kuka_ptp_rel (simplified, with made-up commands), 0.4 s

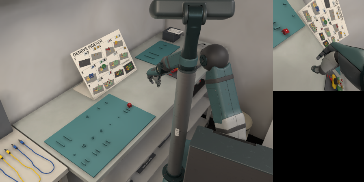R joints -51 26 102 11 -27, 448 470 116, 28 -8 -96, 32 95 2, 16, tips 15 25 124, 15 69 125, 6 43 74. Torso joints 592. Base. Camera -666 25 960, 71 36 -60, 45 -89 -1

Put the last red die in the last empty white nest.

PTP_REL {A1 0.03, A2 0.06, A3 -0.06, A4 0.02, A5 -0.01}
GRIP(15.8)
SET_base({forward -95.1, left -0.1, turn_left 0.07})
